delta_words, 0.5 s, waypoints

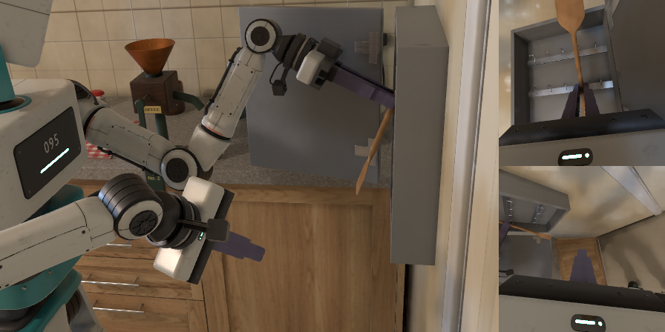R -30 493 765, 51 65 57, -43 76 -48, 0. L 228 365 1039, 85 44 -29, 31 2 95, 11. Camera 689, -3 42 91, 100 7 0

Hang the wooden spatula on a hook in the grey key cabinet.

R open 1 L right 10 down 5 near 5 tipnear 2 ccw 1 tipright 5 close 9
